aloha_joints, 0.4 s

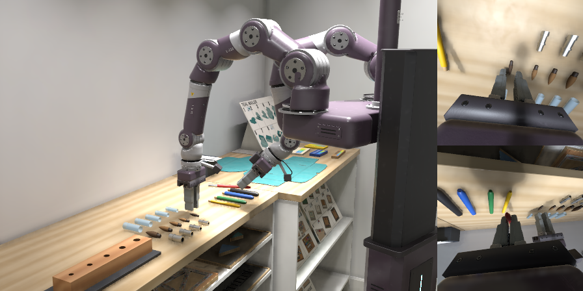R joints -40 61 33 97 0 -56 0, 394 93 944, 54 45 -71, -64 76 0, 8. L joints 13 58 38 71 1 12 6, 437 276 897, 1 0 -100, -33 94 0, 20. Torso joints 920. Base. Camera -739 1174 1396, 74 -64 -20, -65 -76 0
[0.226, 1.007, 0.667, 1.242, 0.012, 0.217, 0.104, 0.21, -0.703, 1.066, 0.569, 1.700, 0.003, -0.978, 0.000, 0.09, 0.920, 0.000, 0.000, 0.000]

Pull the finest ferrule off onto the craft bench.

[0.154, 0.837, 0.664, 1.360, 0.017, 0.280, 0.259, 0.27, -0.701, 1.066, 0.569, 1.700, 0.002, -0.978, 0.000, 0.00, 0.920, 0.000, 0.000, 0.000]
